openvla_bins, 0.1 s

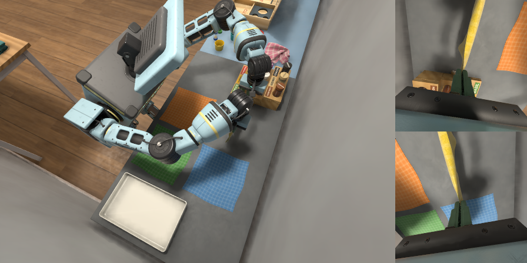R 157 -11 861, 4 45 89, 88 40 -24, 2. L 249 -165 934, 4 45 89, -88 -40 24, 2. Base. Camera 927, -4 -45 -89

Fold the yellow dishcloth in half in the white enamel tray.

128 128 128 128 128 128 0 128 128 128 128 128 128 0 128 128 128
